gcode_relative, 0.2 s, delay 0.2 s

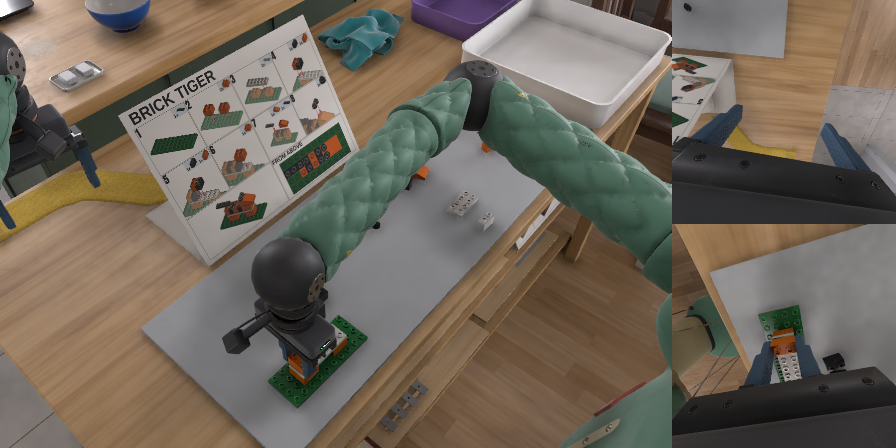R 499 200 62, 0 0 -100, 99 13 0, 30. L 820 367 266, 0 0 -100, 0 100 0, 110. Camera 126 427 829, 52 -42 -74, -64 -76 -2

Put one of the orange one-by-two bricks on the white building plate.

T1 G91 G1 X0.0 Y0.0 Z-3.9 A0.0 B0.0 C0.0 S17.8
T2 G91 G1 X-0.4 Y-0.2 Z0.4
